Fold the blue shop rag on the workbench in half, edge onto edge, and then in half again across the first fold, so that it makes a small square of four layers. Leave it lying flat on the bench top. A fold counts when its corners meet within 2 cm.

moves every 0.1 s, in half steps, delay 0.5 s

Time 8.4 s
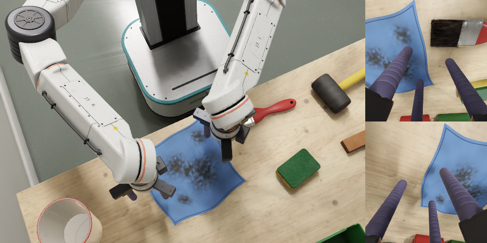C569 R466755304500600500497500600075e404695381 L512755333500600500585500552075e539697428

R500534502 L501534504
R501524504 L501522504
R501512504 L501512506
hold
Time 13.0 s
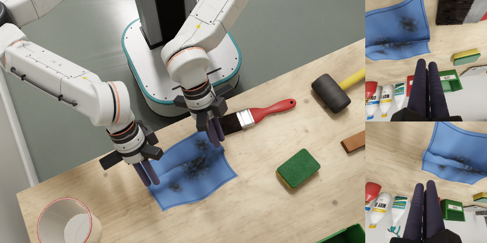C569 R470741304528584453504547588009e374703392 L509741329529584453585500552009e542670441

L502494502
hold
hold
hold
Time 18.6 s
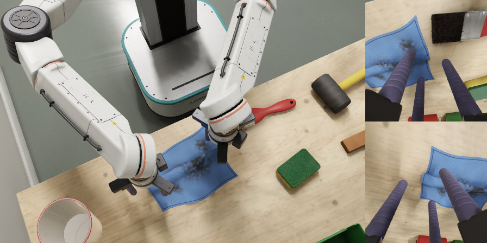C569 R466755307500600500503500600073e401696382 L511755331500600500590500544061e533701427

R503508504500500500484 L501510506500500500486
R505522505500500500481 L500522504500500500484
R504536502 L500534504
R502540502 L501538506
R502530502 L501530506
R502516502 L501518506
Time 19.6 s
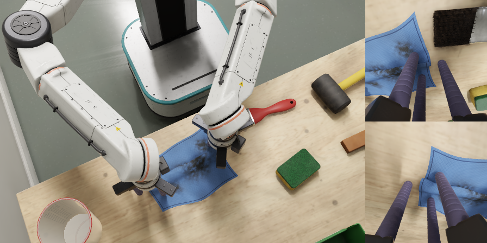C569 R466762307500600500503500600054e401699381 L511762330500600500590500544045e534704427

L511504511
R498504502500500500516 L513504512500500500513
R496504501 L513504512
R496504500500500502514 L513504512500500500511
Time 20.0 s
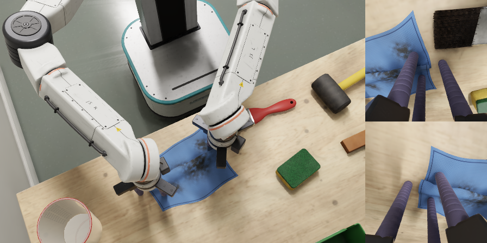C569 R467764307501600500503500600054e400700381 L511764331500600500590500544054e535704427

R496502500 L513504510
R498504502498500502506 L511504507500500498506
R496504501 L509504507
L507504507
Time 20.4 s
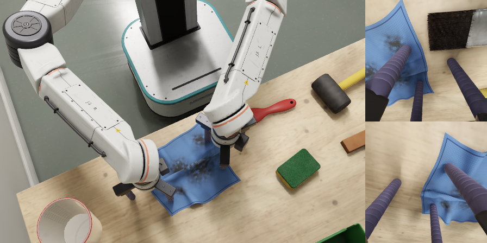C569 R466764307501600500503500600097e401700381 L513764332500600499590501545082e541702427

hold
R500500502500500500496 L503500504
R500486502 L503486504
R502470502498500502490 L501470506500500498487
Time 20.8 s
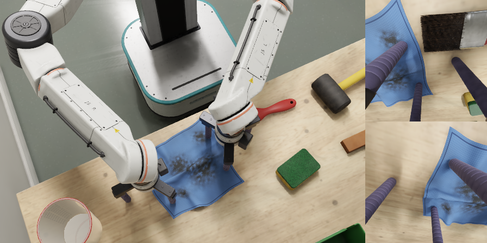C569 R465764306500600500503500600115e400700381 L515764333499600499589501545098e545700428

R507460507498500502479 L497462508
R511462511500500500474 L495464507500500500482
R507474509500500500500 L495474507
R505486505 L495486505
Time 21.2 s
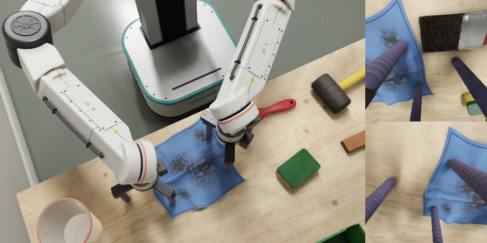C569 R465764306501600501504499600115e400700381 L515764333500600500589501545098e545700428

R504492502
hold
hold
R501498504
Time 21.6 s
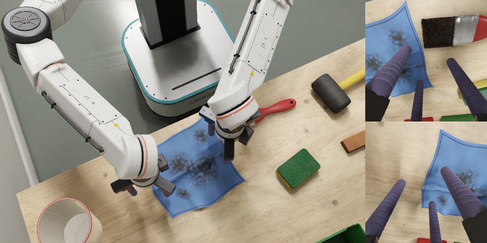C569 R467757307500600500504500600079e401697381 L515757334500600500589500545080e544697429

hold
hold
L501498506
R500500502
L501496506
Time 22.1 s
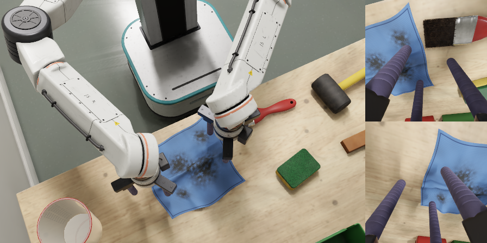C569 R467755307500600500504500600079e402696382 L514756334500600500589500545080e543696429

hold
hold
hold
R500504504500498500485 L500506504500498500495
R500514504500496500477 L498516504500494500493
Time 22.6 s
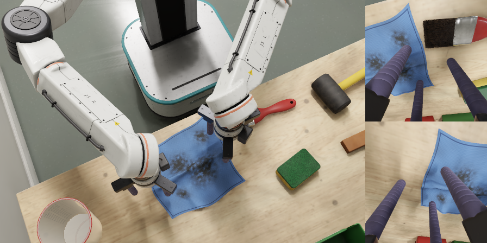C569 R467756307500600500504500600079e402696382 L514756334500600500589500545080e543696429

R500530502 L498532502500492500500
R500538502500498500500 L500540502500494500500
R500530502 L501532504
R500516502 L501518504
hold
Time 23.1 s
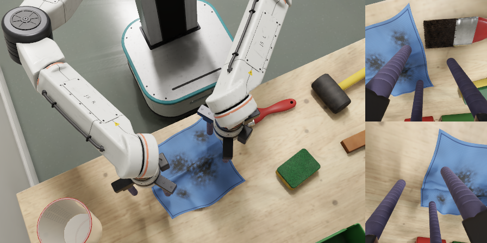C569 R467757307500600500503500600076e401696382 L514757334500600500589500546079e543696429

hold
L501506504500500500500
hold
hold
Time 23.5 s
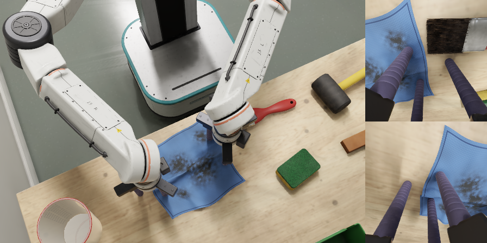C569 R467764307500600500501500600056e401699381 L514764334500600500587500549073e543699428

R500504502500500502490 L501504504500500498489
R500504502500500502490
R500504502500500502490
R500504502500500500490
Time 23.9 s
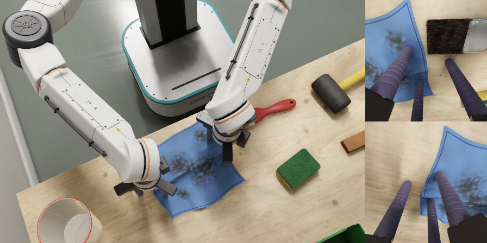C569 R467764307501600500501500600056e400700381 L514764334500600500587501549073e544699428

L501504504500500500489
hold
R498504502498500502492 L502504502500500498489
R500504502 L500504502
R500504502500500502492 L498504502502502498488
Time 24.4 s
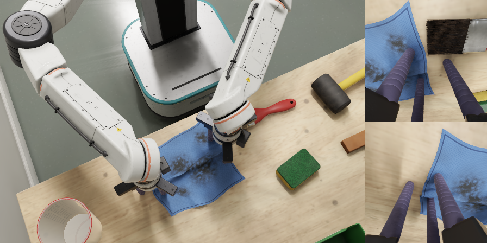C569 R467764307500600500501500600047e401700381 L513764334500600500587501549063e544699428

R504504502 L498504502
R504504502500500502490 L498504502500500498489
R503504504 L496504501
R501504504500500502493 L498504502500500498480
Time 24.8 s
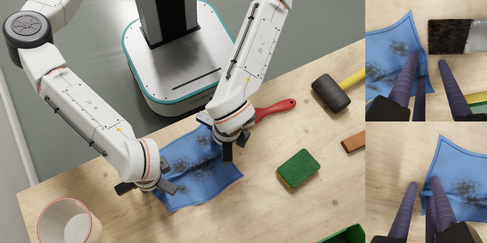C569 R467764308501600500501500600031e400700381 L513764333499600499587501549042e544699428

R501504504500500502493 L496504501
R501504504500500502495 L498504502
R503502504500500500495 L498504502
L498504502
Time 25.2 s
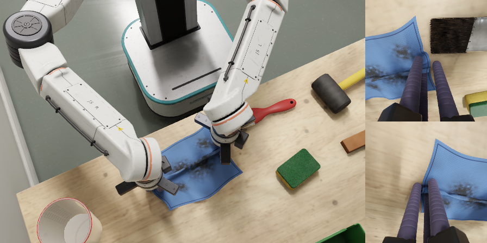C569 R468764308501600500501500600014e401700381 L512764333499600500587501549020e542700428

hold
hold
hold
hold
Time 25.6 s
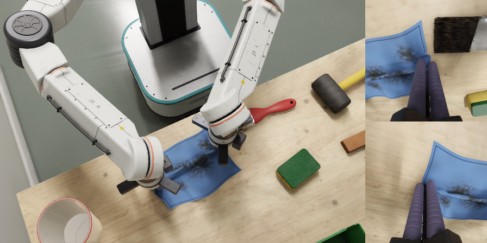C569 R468764308500600500501500600009e401700381 L511764332500600500587500549009e539701427

hold
R503494504496500500500 L498496504498500500500
R505486505492500497500 L498488504492500497500e510492499
R503476504487500492500 L500476502485500492500e523472507
R503468504481500490500 L500468502481500490500e525460513
R501470504481500490500 L500470504481500490500
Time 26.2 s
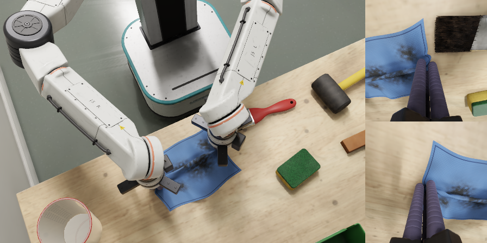C569 R469764308500600500501500600009e401700381 L511764332500600500587500549009e538701427

R502480502485500490500 L500480504485500492500
R502490500 L502490502
L502496502498500500500
hold
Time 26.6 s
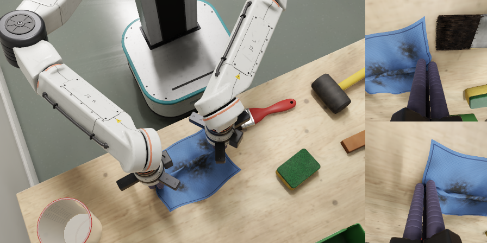C569 R469761308504600493501507600009e397699382 L510761331504600492587500549009e542697429

R501498504
hold
hold
hold
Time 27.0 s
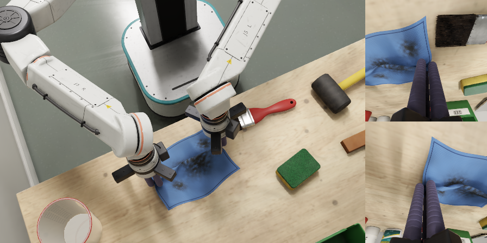C569 R469757308510598484502516599009e390700385 L510757331509598484587500549009e546689432

R500496504 L500498502
hold
hold
hold
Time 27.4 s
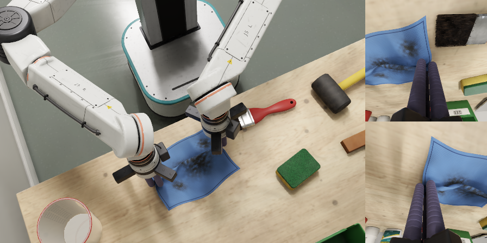C569 R469757308509598484502516599009e390700385 L510757331509598484587500549009e546689432

R502494502494500497500 L502492502494500497500
R502488500487500494500 L502486502487500492500
R500478502479500489500 L501478504479500487500
R500468502472500484500 L504470502474500485500
R502458502470500482500 L502460502470502484500
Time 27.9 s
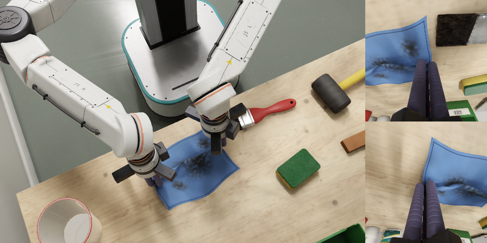C569 R469757309509598484502516599009e390700385 L510757331509598484587500549009e546689432

R502450500470500482500 L502450502470502484500e499454526
R502442496472500482500 L502440498472500484500e489460525
R501438490474500485500 L503438490474498485500e479466522
R501442476477500487500 L501444476479500487500
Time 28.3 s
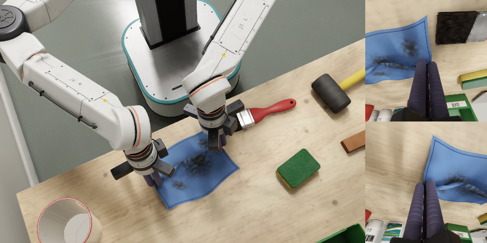C569 R469755308514596475503525597009e385701387 L510755331514596475587500549009e547683434

R503456462483500492500 L501456462483500492500
R506474450491500495500 L504474450489500495500
R508488449494500497500 L508490449
R505496460 L507496461
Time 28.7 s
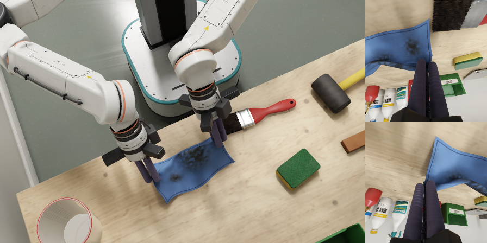C569 R469745308526585455507545589009e374704393 L510745331525585454587500549009e547671441

R503496478 L505496478496500500500
R501494494 L501494494
hold
hold
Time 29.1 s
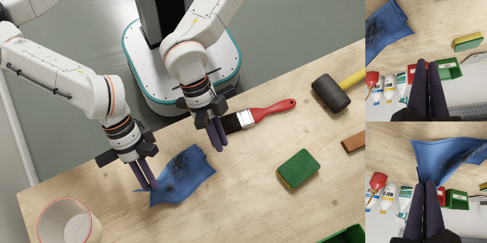C569 R470735300531577445511555583009e373704393 L510735322531577444587500549009e541670442

hold
hold
hold
R502496502 L502498502
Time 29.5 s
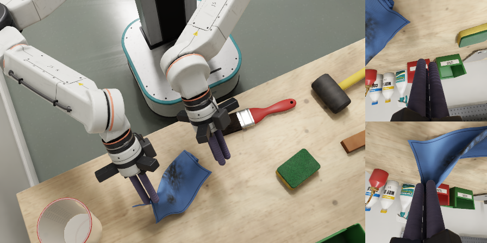C569 R470735293532576444511556582009e376704391 L511735316532576443587500549009e538674439

hold
R504498502
R502498502 L502498502
hold
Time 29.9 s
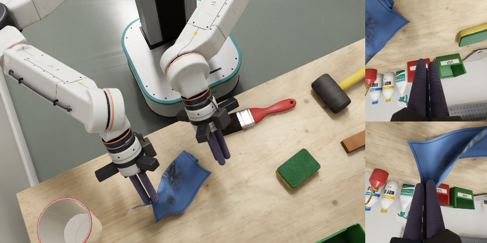C569 R471735293532576443511556582009e376704391 L511735316532576443587500549009e538675439

hold
hold
L501498504
hold
hold
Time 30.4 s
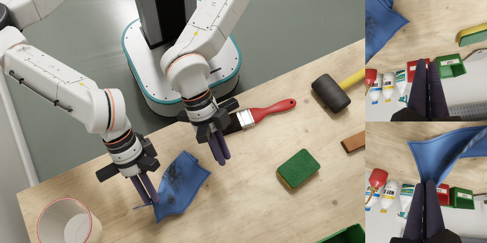C569 R471735293532576444511556582009e376704391 L511735315532576443587500549009e538675438

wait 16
L502500514505498505509
L505504527513496510516e515514492
L507508543522494515500e525516493
L509512556528492520517
L508514562531492524500
L504516563533492524515
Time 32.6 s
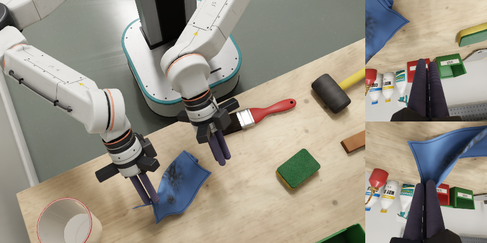C569 R471735293532576444511556582009e376704391 L511735315532576443587500549009e538675438

L502520563533490522500
L498526564535490523512
L496528564533490522500e518530484
L495528560532490520504e518532486
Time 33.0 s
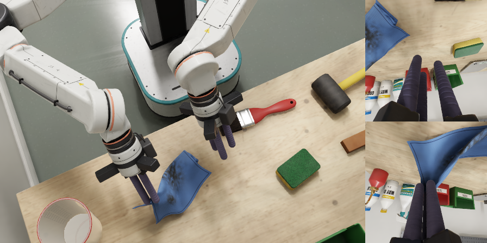C569 R471735293532576444511556582009e376704391 L513737324525586456585502553040e544675438

L496522546524494515500e510528487
L496512530515496510500e503520488
L498504518510498503500
L499500508504498500500
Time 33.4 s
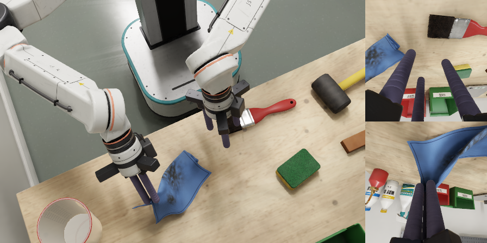C569 R471735293532576443511556582009e376704391 L513742337511597481581503559066e550677438

hold
hold
L502498502500500500493
L497498492496498503500
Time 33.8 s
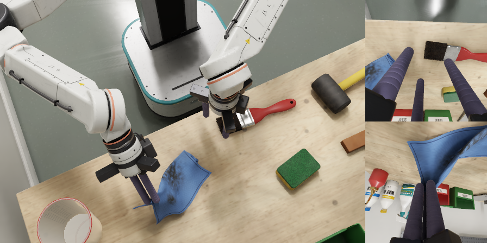C569 R471735293532576444511556582009e376704391 L512747346500600498577501564070e554681437

L493500479491496509476
L485500462484492516500
L478500447477488521483
L475500442475486523500
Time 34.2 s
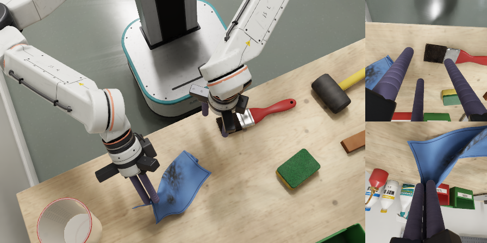C569 R471735293532576444511556582009e376704391 L511747347500600500577500564070e553681437

L475500440475486523482
L473500438475486523500e509530489
L474502434475486523486e506536487
L476512433475486521500e498538484
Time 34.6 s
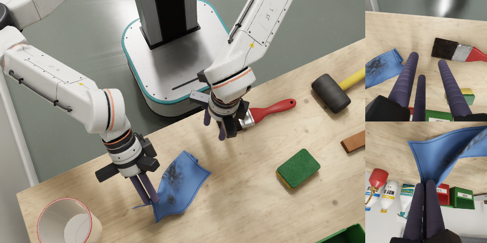C569 R471735293532576443511556582009e376704391 L509748340492599491573512567041e554683436

L478522437480490518500
L484534452487494510500
L490542468
L494542487
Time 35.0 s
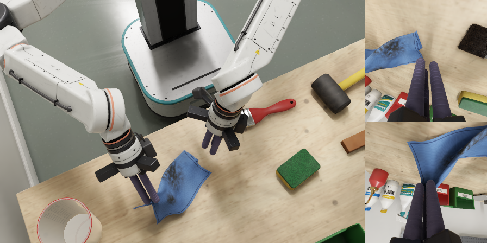C569 R471735293532576443511556582009e376704391 L503748326477593473561536570009e556686435

L500536498498500502500
L502524502
L501512504
R503500506 L506504503
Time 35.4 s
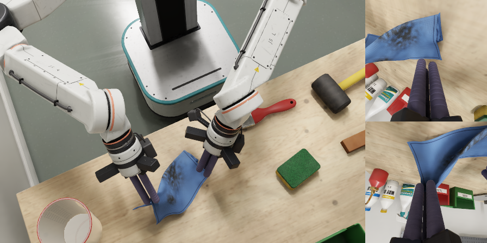C569 R471735293532576443511556582009e376704391 L499755313470587461553549569009e554695431

R503506510 L514502500
R504510515 L523502497
R506512519 L529502494
R505514521 L533502492
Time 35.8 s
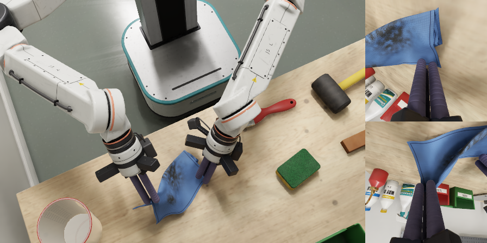C569 R471735293532576443511556582008e376704391 L499762311470586460552550569009e553699429

R505514521 L533502492
R505512521 L531502492
R505512521 L531502494
R505514523 L533502494
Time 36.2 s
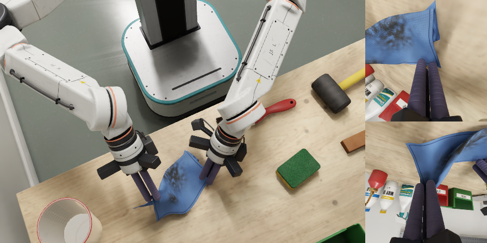C569 R471737295532576443511556582008e375704391 L502762310469586460552550569009e554700429

R505514521 L533502494
R506510517 L525504495
R504506513 L518500498
R501502508 L510480501
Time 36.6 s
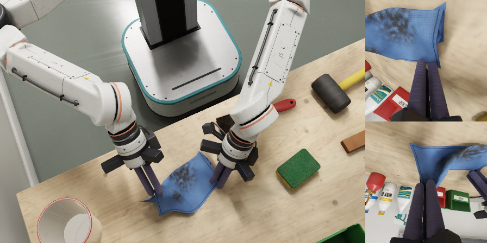C569 R472740299532576443511556582008e374705392 L508762308469586460552550569009e554702429

L505458507
L497446528e517472508
R501496504 L490448547e542458521
L485458559e545452528
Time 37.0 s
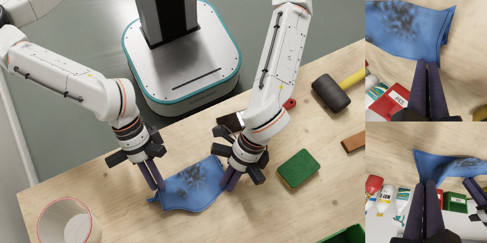C569 R473743303532576443511556582008e372706393 L514762306469586460552551569009e554704428

L478472566e541454529
L468484566e531460526
L460492565e519464523
L456498565e512468520
